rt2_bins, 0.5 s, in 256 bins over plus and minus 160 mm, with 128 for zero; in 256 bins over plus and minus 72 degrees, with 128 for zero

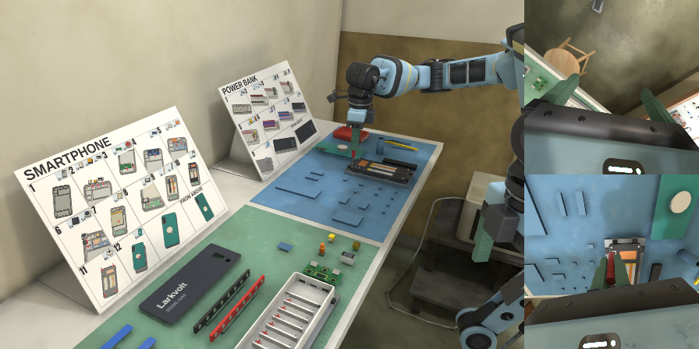R 458 -320 917, 0 0 -100, -17 -98 0, 11. L 290 389 1041, 0 0 -100, -25 97 0, 110. Base. Camera 530 855 1418, 15 -87 -46, -98 -17 0

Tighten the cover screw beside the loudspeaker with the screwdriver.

0 128 129 123 128 128 128 246 128 128 128 128 128 128 0 128 128 128
